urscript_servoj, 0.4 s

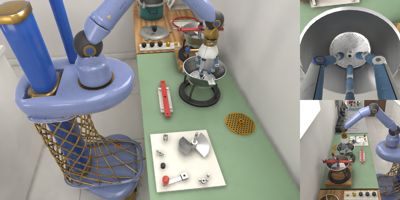R joints -13 39 -12 92 9 50 -55, 565 37 140, 0 -1 -100, 60 80 -1, 35, tips 0 -25 146, 22 12 146, -22 13 147. Torso joints 595. Base. Camera 234 -757 755, 6 71 -70, 100 -9 -1
servoj([-0.2212, 0.6833, -0.2043, 1.6109, 0.1586, 0.8659, -0.9664])
rq_move(193)
set_thumb([0.000, -0.025, 0.146])
set_index([0.022, 0.012, 0.146])
set_middle([-0.022, 0.013, 0.147])
set_torso([0.595])
set_base([0.000, 0.000, 0.0000])

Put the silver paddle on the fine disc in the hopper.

servoj([-0.2542, 0.5396, -0.2690, 1.6257, 0.1530, 0.9621, -0.9513])
rq_move(191)
set_thumb([0.000, -0.026, 0.147])
set_index([0.023, 0.013, 0.147])
